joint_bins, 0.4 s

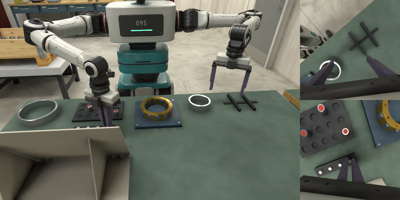R joints 96 33 -108 95 -86 74 -90, 477 -147 892, 0 0 -100, 47 88 0, 12. L joints 116 91 -115 128 90 -91 9, 316 384 952, 0 0 -100, 47 88 0, 122. Torso joints 382. Base. Camera 1078 24 1405, -84 1 -55, 2 100 -2

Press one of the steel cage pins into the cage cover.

131 129 130 129 131 131 128 0 128 128 128 128 128 128 128 242 128 128 128 128
